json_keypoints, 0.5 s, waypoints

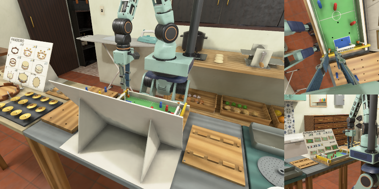R 324 -111 926, 1 1 -100, 100 -1 1, 26. Base. Camera 960 274 1296, -79 -36 -50, -42 91 1
{"arm": {"points": [323.1, -112.7, 1046.4, 300.8, -111.1, 926.3, 346.6, -111.5, 926.6]}, "base": [0.0, 0.0, 0.000]}

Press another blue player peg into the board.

{"arm": {"points": [316.2, -237.6, 1039.9, 293.9, -237.0, 919.8, 339.7, -237.4, 920.0]}, "base": [-0.1, 0.2, 0.000]}
